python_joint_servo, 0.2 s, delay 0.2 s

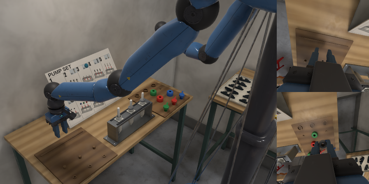R joints 8 18 85 0 -102 -8, 540 -283 985, 1 0 -100, 0 -100 0, 27. L joints 20 32 44 0 -76 -20, 573 394 888, 0 0 -100, 0 -100 0, 30. Torso joints 845. Base. Camera -261 859 1710, 53 -64 -55, -76 -65 2
right.servo_j([0.143, 0.307, 1.485, -0.002, -1.785, -0.142])
right.gripper.move(0.027)
left.servo_j([0.349, 0.561, 0.772, 0.002, -1.333, -0.353])
left.gripper.move(0.030)
torso.move(0.845)
base.move(0.000, 0.000, 0.000)

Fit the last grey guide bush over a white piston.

right.servo_j([-0.030, 0.246, 1.601, -0.001, -1.847, 0.030])
right.gripper.move(0.021)
left.servo_j([0.348, 0.561, 0.773, 0.002, -1.333, -0.353])
